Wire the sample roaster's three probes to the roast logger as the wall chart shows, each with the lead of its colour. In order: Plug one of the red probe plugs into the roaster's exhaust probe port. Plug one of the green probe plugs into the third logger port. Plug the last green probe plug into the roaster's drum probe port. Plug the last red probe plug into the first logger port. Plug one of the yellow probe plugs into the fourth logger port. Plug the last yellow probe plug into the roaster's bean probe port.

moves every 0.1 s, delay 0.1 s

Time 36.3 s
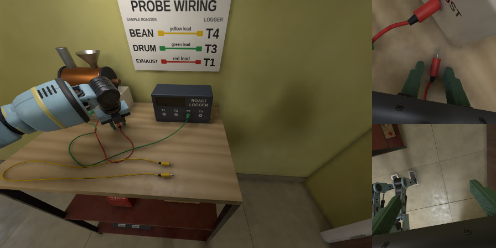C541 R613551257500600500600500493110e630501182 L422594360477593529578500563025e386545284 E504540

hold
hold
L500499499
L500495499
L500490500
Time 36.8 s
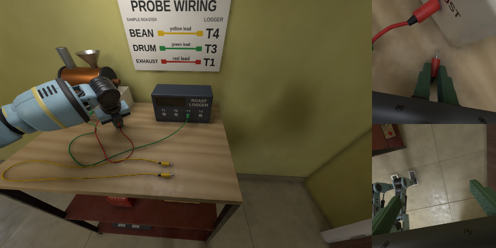C541 R613551257500600500600500493110e630501182 L422594359477593529578500563011e386545284 E504540

L500485500e499491499
L500484500
L500489500
L500496500
hold
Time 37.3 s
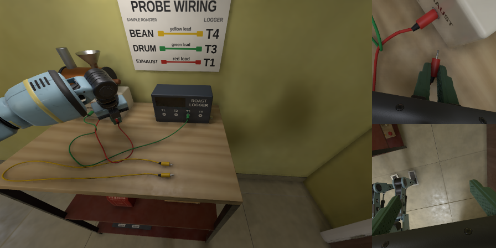C541 R613551257500600500600500493110e630501182 L422588359477593529578500563011e386542285 E504540

hold
L507493498500504500500
L516485495500508500500
L527478492500512500500
L535477489500515500500
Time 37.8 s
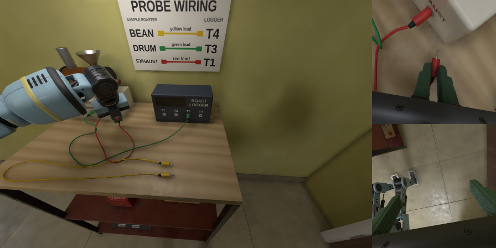C541 R613551257500600500600500493110e630501182 L429582358480593531584500554011e387540285 E504540

L543479487500517500500e509489506
L549484486500518500500e514489509
L552493485500519500500
L553500485500520500500
L554508488499520500500
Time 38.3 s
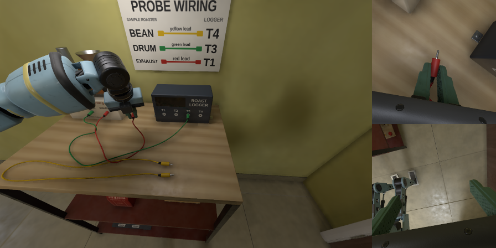C541 R613551257500600500600500493110e630501182 L452575351490593536596500526011e394537290 E504540

L552511495500519500500e526503514
L542514508500516500500
L529515520500514499500
L515514522500509499500
L506509518
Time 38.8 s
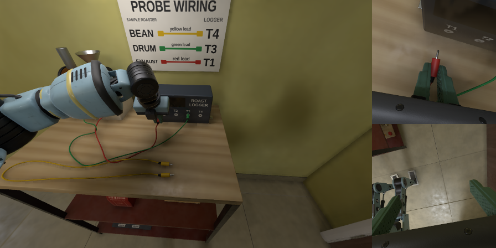C541 R613551257500600500600500493110e630501182 L474582354501593537600500496011e407540296 E504540

L501504510
hold
L499500501
hold
L500500501
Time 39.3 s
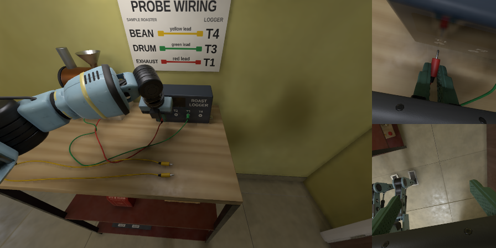C541 R613551257500600500600500493110e630501182 L474584358502593537600500495011e408541297 E504540

L500500503
L500499505
L500499506
L500500505
L500500505
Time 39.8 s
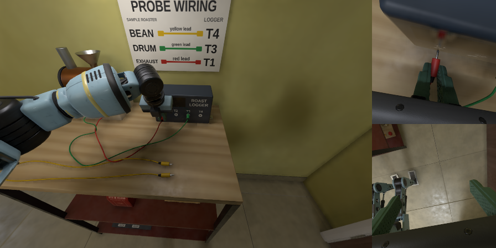C541 R613551257500600500600500493110e630501182 L474584360502593537600500495011e409541297 E504540

L500500506
L500500507
L500501508
L501501509
L501501509
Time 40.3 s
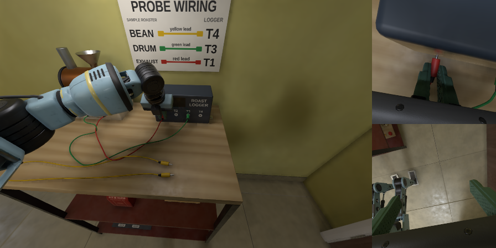C541 R613551257500600500600500493110e630501182 L475583363502593537600500495011e411541298 E504540

L500501510
L500501509
hold
L500501507
L500501505
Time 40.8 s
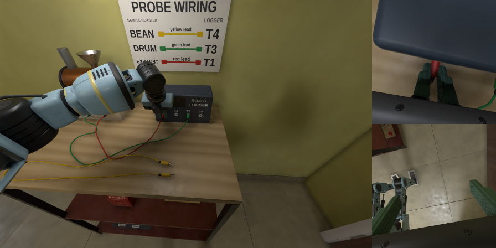C541 R613551257500600500600500493110e630502183 L475583364502593536600500495011e413541299 E504540

L500501502
L500501501
L500501500
hold
hold
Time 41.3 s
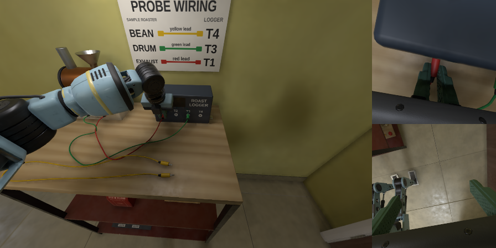C541 R613551257500600500600500493110e630501182 L475583364502593537600500495011e411541298 E504540

hold
L500500500500500500521
hold
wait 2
L500499499
L500493494500501500500
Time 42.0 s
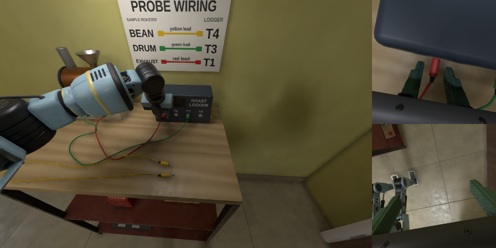C541 R613551257500600500600500493110e630501182 L475583363502593537600500495032e411541298 E504540

L500486489500503500500e494490498
L500487485500508500500
L500491483500514500500
L500495483500518500500
L500497482500519500500
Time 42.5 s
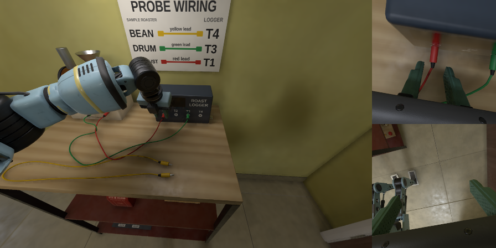C541 R613551257500600500600500493110e630501182 L475578357508593537598500480032e405539296 E504540

L501498481500519500500
L501498481499519500500
L501500481499519500500
L500501480500519500500e486502493
L500501480500519500500e487500493
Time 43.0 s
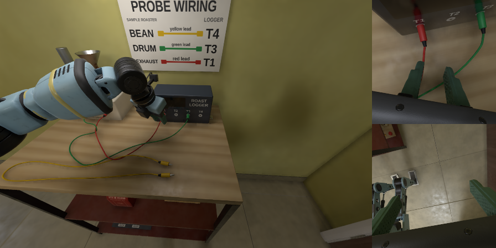C541 R613551257500600500600500493110e630501182 L475577345521593531582500443032e397540292 E504540

L500501480500519500500
L501500480500519499500
L501502480499519500500
L500501481499519500500
L501501481500519500500
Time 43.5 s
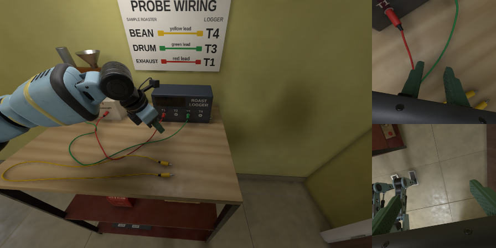C541 R613551257500600500600500493110e630501182 L475578335530593523560500420032e391542288 E504540

L501502480500519500500
L501503480500519500500
L501502481500519500500
L501502481500518500500e496500497
L501503481499518500500e496500497
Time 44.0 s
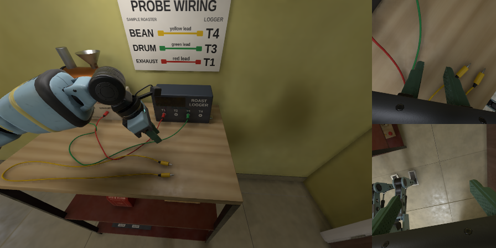C541 R613551257500600500600500493110e630501182 L476579324536593510525500403032e388544286 E504540

L502504481499519500500
L502505481500519500500
L502507482500519500500
L502508484500518500500
L503510487500516500500
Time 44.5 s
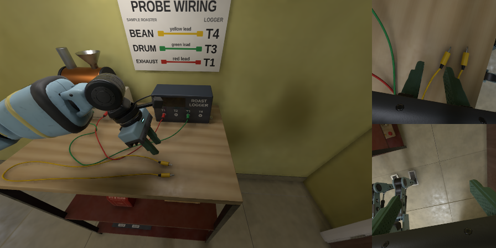C541 R613551257500600500600500493110e630501182 L477582314538593497490500400032e387547286 E504540

L504511491500512500500
L503511494500507500500
L502507497
hold
hold
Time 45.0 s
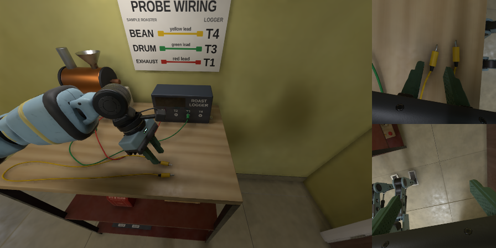C541 R613551257500600500600500493110e630501182 L478586311537593492478500402032e388549286 E504540

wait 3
L500500501
hold
L500500501
hold
hold
L502506499500501500500
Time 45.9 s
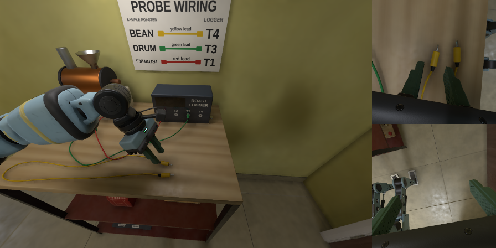C541 R613551257500600500600500493110e630501182 L478586312537593492479500402032e388549286 E504540

L505513498
L506515498
L505513499e503503502
L504510499
L503507499
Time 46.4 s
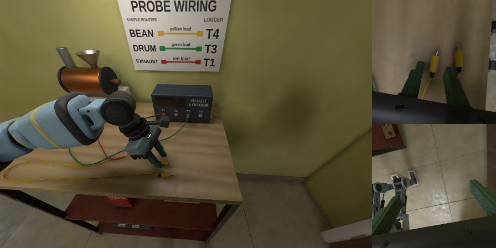C541 R613551257500600500600500493110e630501182 L481592311537593492478500402032e390551287 E504540

L502505500
L501503500
hold
hold
L500500500500500500467
